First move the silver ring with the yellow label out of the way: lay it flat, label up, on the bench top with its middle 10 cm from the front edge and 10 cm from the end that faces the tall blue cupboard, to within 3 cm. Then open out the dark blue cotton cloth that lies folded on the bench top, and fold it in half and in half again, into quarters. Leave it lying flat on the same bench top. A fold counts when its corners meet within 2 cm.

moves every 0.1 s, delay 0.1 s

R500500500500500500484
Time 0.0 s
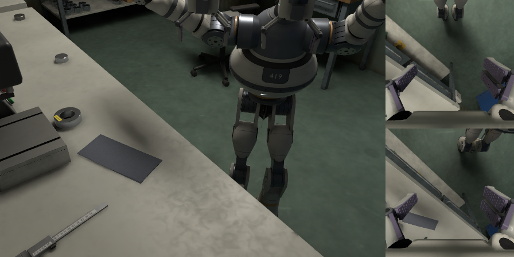C538 R509608491500600500599500488120e461582528 L567605473500600500599500489120e632565483

R487507491496503501500e493512499 L508500500
R466518477491508502500e484527504 L521499500
R450526468487512503500e479536512 L530499499
R442529465484514505500e480538518 L533498499
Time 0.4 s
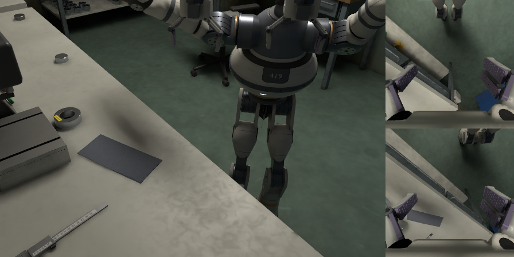C538 R498614483499600491598499479114e456591529 L574605473499600500599500489120e639566483

R440526470484514506500 L534498500
R437524477485515506500 L535498500
R435520486487515507500 L535498500
R433517494489515507500 L534499500e528508503
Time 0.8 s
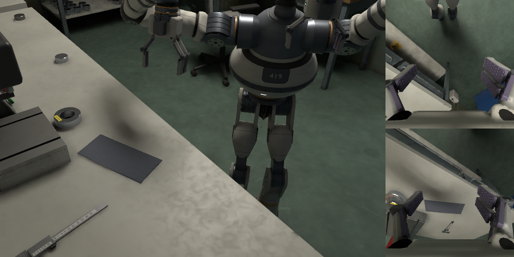C538 R473624474489596474592500461104e450605538 L587605473499600499599501489120e652567485

R433513500491515507500 L534499500
R433511503492515507500 L534499499
R433510505492515507500 L534498500
R432511506492515507500 L534498500
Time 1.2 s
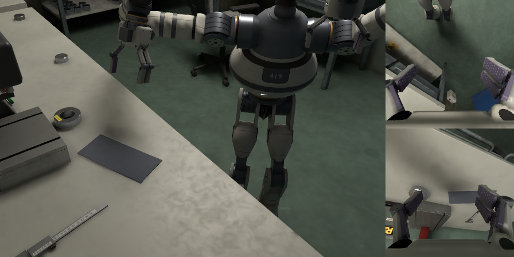C538 R447629474476591466582500443104e449616546 L601604473499600499599501489120e663571487

R432510507492515507500 L534498500
R432510507492516507500e502514516 L534499499e524514506
R449508505494512506500 L526499500
R473504503 L513500500
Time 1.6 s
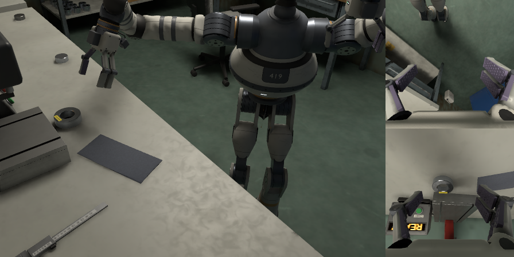C538 R422633476464586464570499429104e449622552 L613604474499600500599501489120e672576490

L504500500
hold
hold
R494510494495501505500
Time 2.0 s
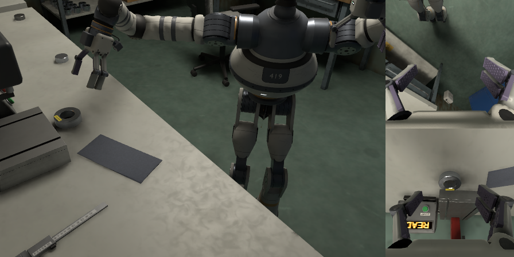C538 R420633476462585464569500428104e449622552 L614604474500600500599500489120e673576491

R486520487490501510500
R482526484488500513500
R482526483488499514500
R483525484487499514500
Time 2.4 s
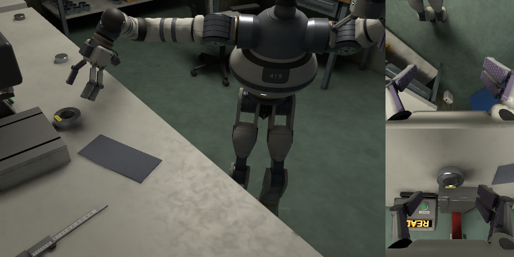C538 R414642470450573453568500427104e450628558 L614604474500600500599500489120e673576491

R484525485488499513500
R488521489491499509500
R492518492495499505500
R495515494497500503500
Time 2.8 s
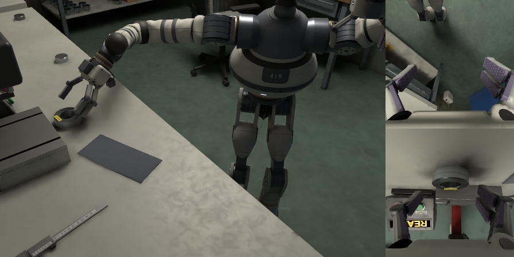C538 R409651465442560445569500427104e452631562 L614604474500600500599500489120e673576491

R495514495498500502500
R497510497
hold
hold
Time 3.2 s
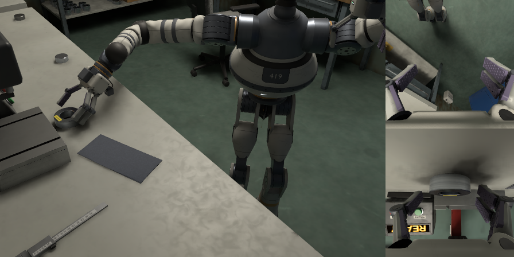C538 R408655464440558444569500427104e452631562 L614604474500600500599500489120e673576491

hold
R499500500500500500460
R499500500500500500460
R500500500500500500460
hold
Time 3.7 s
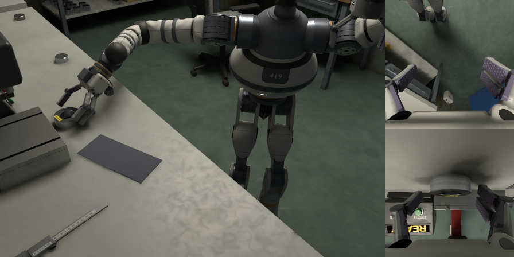C538 R408655464441558444569500427103e452631562 L614604474500600500599500489120e673576491

hold
R500500500500500500470
hold
hold
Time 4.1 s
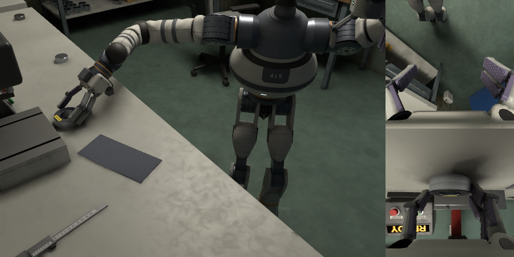C538 R408655464441557444569500427079e452632562 L614604474500600500599500489120e673576491

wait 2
R502487498
R507475494500499500500
R522473481499495501500
R538482469499492501500
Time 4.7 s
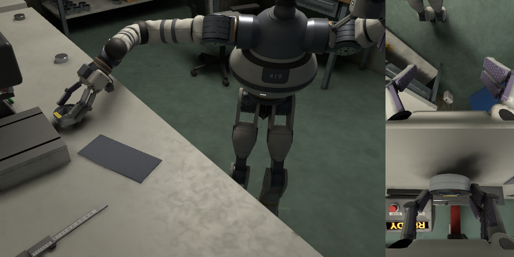C538 R411649461442558443570500429079e451630560 L614604474500600500599500489120e673576491

R547492462499490501500
R548496461499490500500
R549498461499490500500
R548498461499490500500
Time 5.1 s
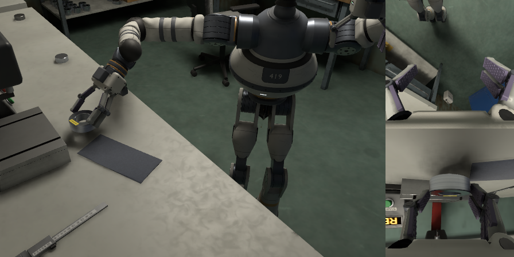C538 R429647446449558436578500438079e449623550 L614604474500600500599500489120e673576491

R549498461500489500500
R549497462500489500500
R548497462500490500500
R548497462499490500500
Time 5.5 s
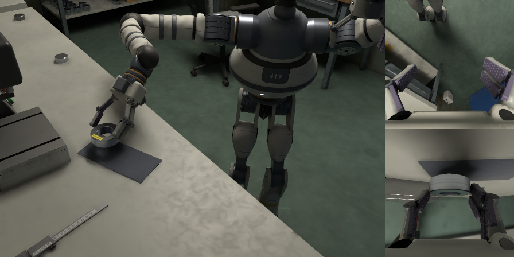C538 R449647431458558430586500449079e449614535 L614604474500600500599500489120e673576491

R548497462499490500500
R548498462499490500500
R549497462499489500500
R548497462499490500500e517490460
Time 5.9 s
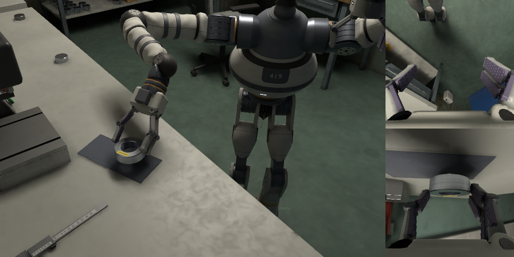C538 R468648416468558425592500461079e454606519 L614604474500600500599500489120e673576491

R549496462499490500500
R549497462499490500500
R548496462499490500500
R548496462499490500500
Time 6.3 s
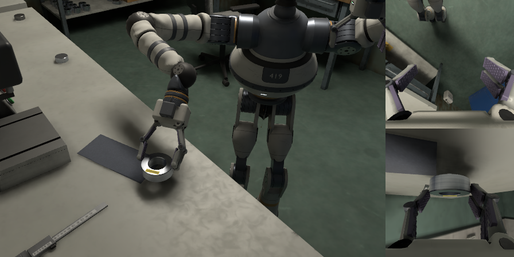C538 R487648401478558422596500473079e463603502 L614604474500600500599500489120e673576491

R548496462499490500500
R548496462499490500500
R548496463498490500500
R548496463498490500500e535505470
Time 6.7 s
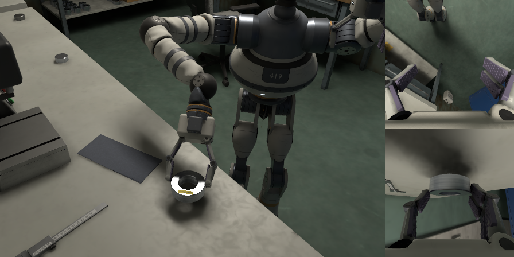C538 R506648386489558420599500486079e477602489 L614604473500600500599500489120e673576491

R547496463498490501500e538508470
R547495462499490500500
R547496463499490500500
R546494464498490500500
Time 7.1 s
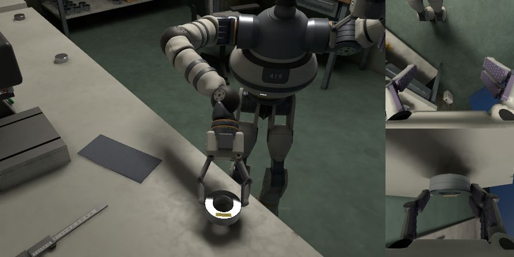C538 R525648371500559419600500500079e494605477 L614604473500600500599500489120e673576491

R538498467498492500500
R528503472498495500500
R515507480498497500500
R506508486
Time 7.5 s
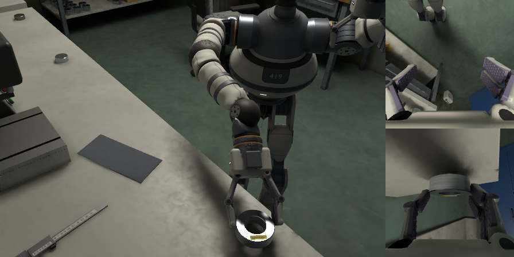C538 R538650360508558419600499509079e513613471 L614604473500600500599500489120e673576491

R500509489
R499510490
R499506494
R498501497
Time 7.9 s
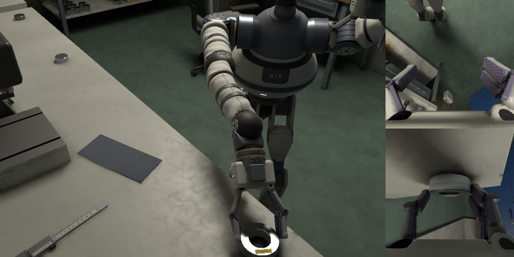C538 R538655357508558419600500509079e523620470 L614604473500600500599500489120e673576491

hold
hold
hold
R500499500499500500526
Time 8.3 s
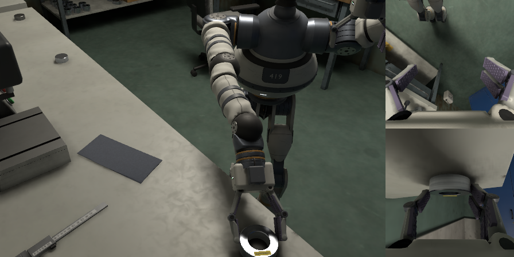C538 R538655356508558419600500509079e524620470 L614604473500600500599500489120e673576491

hold
hold
hold
hold
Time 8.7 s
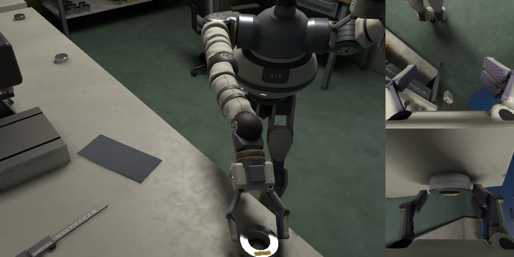C538 R538654357508557418600500509106e523620470 L614604474500600500599500489120e673576491

hold
hold
R500500500
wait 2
R500490506502500500500
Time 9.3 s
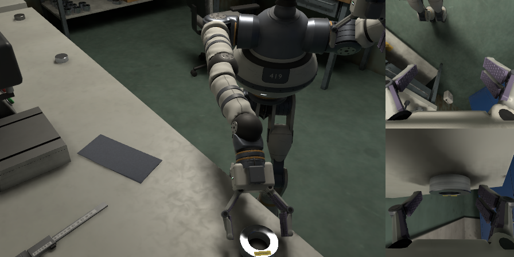C538 R538655356508557418600500509105e523620470 L614604474500600500599500489120e673576491

R499482515504500500500
R497477521505500500500
R494476527507500501500e464471509
R491473532509499502500
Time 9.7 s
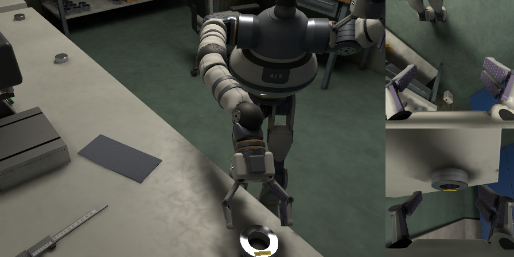C538 R537648362507561421600500509105e510610472 L614604474500600500599500489120e673576491

R483476534509489507500
R474485534508476514500
R466494531507466519500
R461498530507463522500
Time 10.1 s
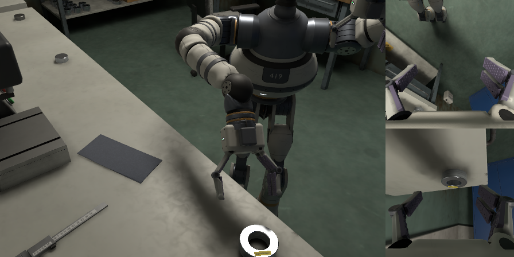C538 R529641375513569429595512529106e493602479 L614604474500600500599500489120e673576491

R460500529506463522500e470506514
R460501530506463521500
R459503530507463521500
R458502530507463521500
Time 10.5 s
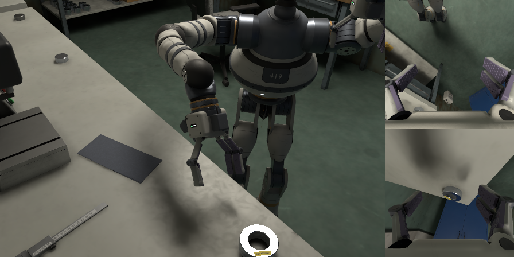C538 R513641386523580444562533571105e482604484 L614604474500600500599500489120e673576491

R459501530506463521500
R458501530506463522500
R457502530506463522500
R458502530506464522500
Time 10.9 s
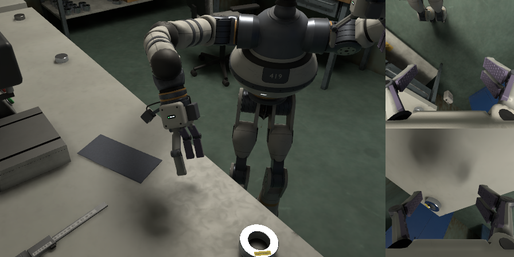C538 R497641398521590461510538592105e479602486 L614604474500600500599500489120e673576491

R458502530506464522500e494498505
R457501530506463522500
R457502530507463522500
R457502530507464522500
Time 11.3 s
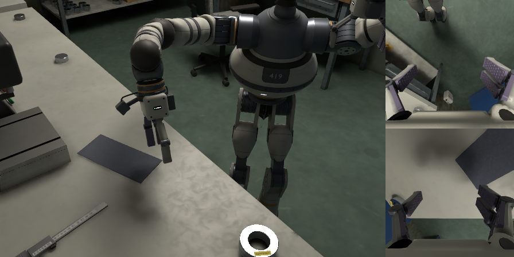C538 R480642409510596475454526585106e476601490 L614604474500600500599500489120e673576491

R457501529506464522500
R456501529506464522500
R468500521505474516500
R485500511503487508500
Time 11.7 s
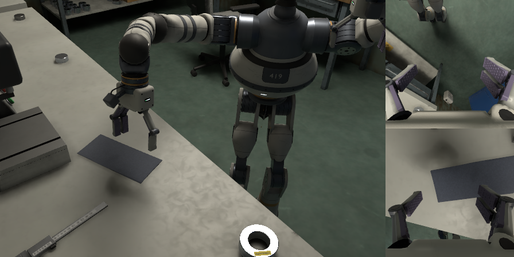C538 R463642420491598482415502553106e469600497 L614604474500600500599500489120e673576491

hold
hold
hold
R499522498503501498484e502512491
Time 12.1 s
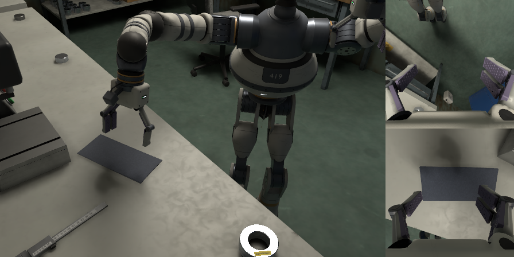C538 R461642421488598483412498548106e469600498 L614604474500600500599500489120e673576491

R499541495506501496500e506520486
R499541496505501496500e504519488
R500523497
R500512500
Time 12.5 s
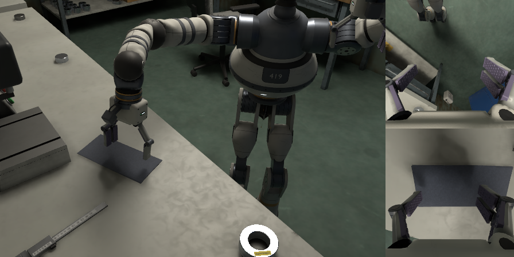C538 R460655420492599489413498549105e470606494 L614604473500600500599500489120e673576491

R500511501
R500508500
R500503500
hold
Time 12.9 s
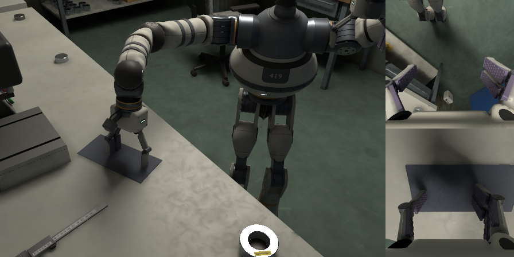C538 R461658420492599489413498549090e469607494 L614604474500600500599500489120e673576491

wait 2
R500501500
R500502499
hold
R500502500
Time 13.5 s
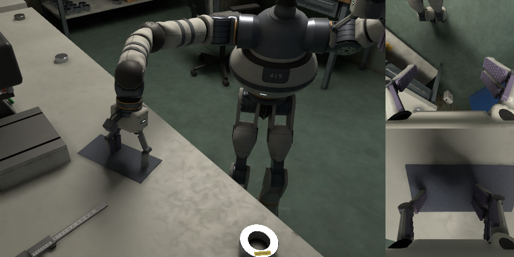C538 R461659420492599489413498549090e470607494 L614604474500600500599500489120e673576491

hold
hold
hold
hold
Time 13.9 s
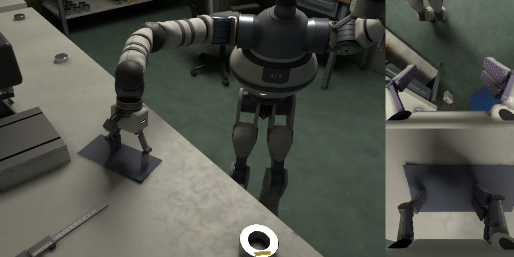C538 R461659420491599489413498549090e470607494 L614604474500600500599500489120e673576491

hold
R503502499500507499500
R506502498501515499500
R508502497501521498500
R509502497501524498500
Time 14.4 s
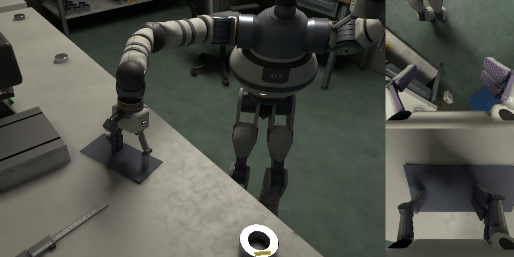C538 R462659420491599491419498559090e472607492 L614604474500600500599500489120e673576491

R509502497501527498500
R509502497501529498500
R509502497501532498500e511504490
R509503498501534497500
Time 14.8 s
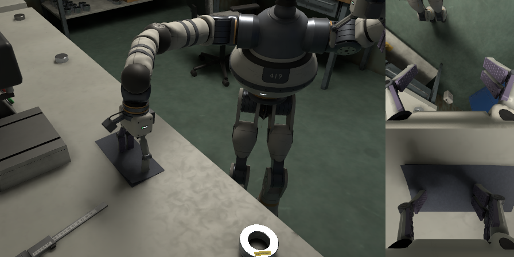C538 R466659419491600496446499584090e476606488 L614604474500600500599500489120e673576491

R509503499500536497500
R509502501500537497500
R509503502500538497500
R508503503500538497500
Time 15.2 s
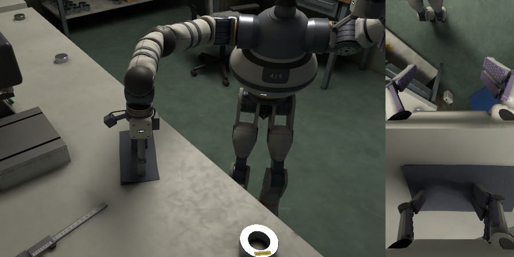C538 R469659419494600500492500600090e479607486 L614604474500600500599500489120e673576491

R508503505499539497500
R508503507499539497500e490501508
R509503509499539497500e487502511
R509503509499539497500e487501511
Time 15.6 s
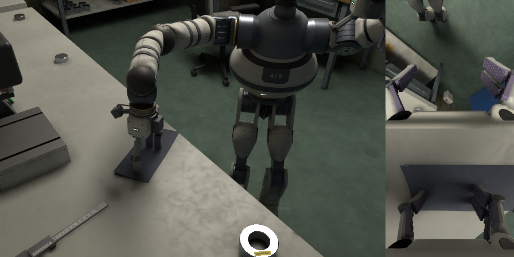C538 R472659421498600501543500590090e476606488 L614604474500600500599500489120e673576491

R510503510499539498500e486500513
R510503511500538499500
R511503512500536499500
R511503512500535499500
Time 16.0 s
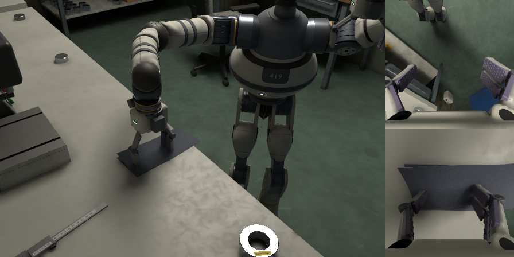C538 R476659425500600500582500557089e471605493 L614604474500600500599500489120e673576491

R511503512501534499500
R511503512501532499500
R512503511501529499500e494501507
R511503511501526499500e494502507
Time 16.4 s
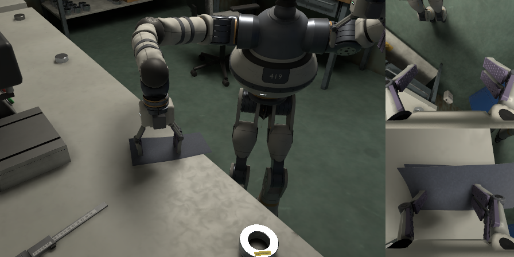C538 R481659429500600499599500515089e468604497 L614604474500600500599500489120e673576491

R510503510501523499500e495501506
R509503509501520499500e496500505
R506503505501513499500
hold
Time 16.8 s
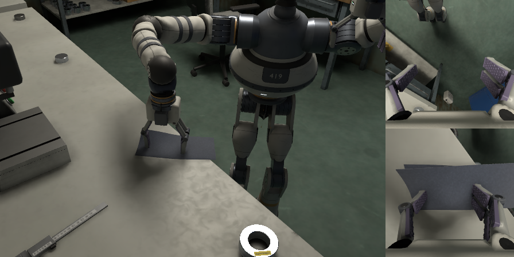C538 R484659433500600500599500486089e467604498 L614604474500600500599500489120e673576491

hold
R500503501500500500500
hold
hold
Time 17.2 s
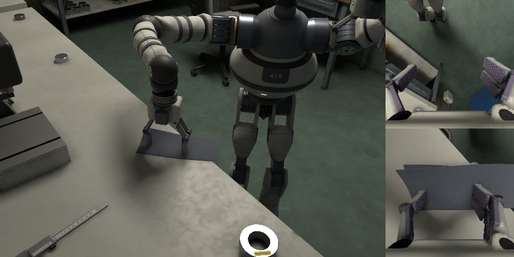C538 R485659433500600500599500484089e466603498 L614604474500600500599500489120e673576491

R500503500
hold
hold
hold
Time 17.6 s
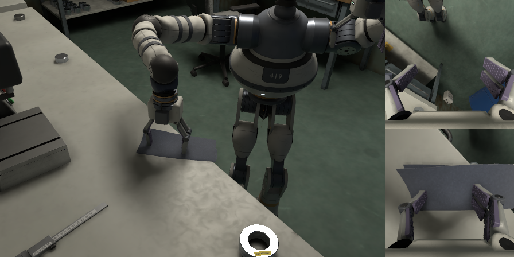C538 R485659433500600500599500483089e467603498 L614604474500600500599500489120e673576491

R503489501499503499490
R507477502497508497490
R513476503492517494483
R518486505489524492500
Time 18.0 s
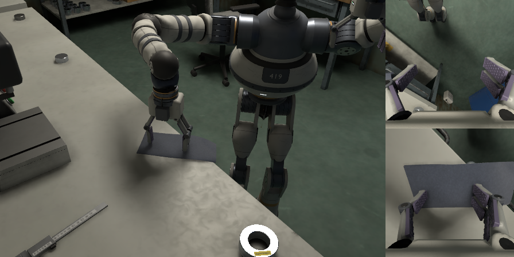C538 R487653434502600497597497476088e465601501 L614604474500600500599500489120e673576491

R521495506487529491500
R522497506487529490500e484507523
R523497506487530490500
R523497506487530490500
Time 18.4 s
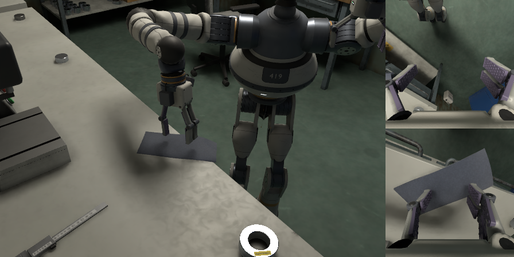C538 R495650436508597477580480444072e459602510 L614604474500600500599500489120e673576491

R523497506487529490500
R523497506487529489500
R522497506487529489500
R522496506487529490500
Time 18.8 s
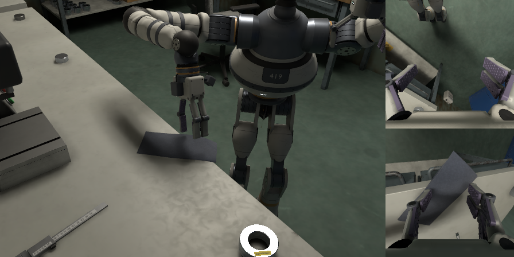C538 R504649439507590456548458422072e456602516 L614604474500600500599500489120e673576491

R522497506487529490500e502498497
R522497506487528490500e505499490
R516498505491521492500
R510499503494513495500
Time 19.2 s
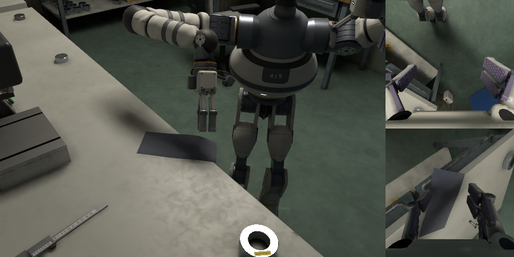C538 R512648441498580440510440420072e458601513 L614604474500600500599500489120e673576491

R506499501497509497500
R505499501497507498500
R505499502497507498500
R507500502497507498500e504503490
